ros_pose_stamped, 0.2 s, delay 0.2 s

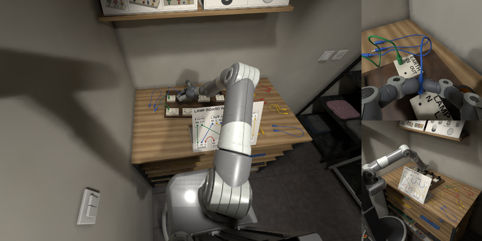R 809 22 79, 52 64 -56, 78 -63 0, 4, tips 0 -16 158, 30 126 155, 0 12 160, -30 126 156. Base. Head -9 55. Camera 11 145 875, 56 -9 -82, -16 -99 0
pose: {position: {x: 0.8087, y: 0.0225, z: 0.0788}, orientation: {x: -0.797, y: -0.380, z: -0.424, w: 0.203}}
gripper: {position: 0.0040}
thumb: {thumb_x: 0.0000, thumb_y: -0.0156, thumb_z: 0.1576}
index: {index_x: 0.0303, index_y: 0.1262, index_z: 0.1554}
middle: {middle_x: 0.0000, middle_y: 0.0116, middle_z: 0.1598}
ring: {ring_x: -0.0303, ring_y: 0.1262, ring_z: 0.1555}
base: {forward: 0.0000, left: 0.0000, turn_left: 0.000}
head: {pan: -0.163, tilt: 0.961}

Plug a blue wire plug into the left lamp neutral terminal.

pose: {position: {x: 0.8066, y: 0.0271, z: 0.1143}, orientation: {x: -0.793, y: -0.409, z: -0.402, w: 0.206}}
gripper: {position: 0.0000}
thumb: {thumb_x: 0.0000, thumb_y: -0.0118, thumb_z: 0.1554}
index: {index_x: 0.0303, index_y: 0.1264, index_z: 0.1552}
middle: {middle_x: 0.0000, middle_y: 0.0055, middle_z: 0.1566}
ring: {ring_x: -0.0303, ring_y: 0.1267, ring_z: 0.1550}
base: {forward: 0.0001, left: 0.0000, turn_left: 0.000}
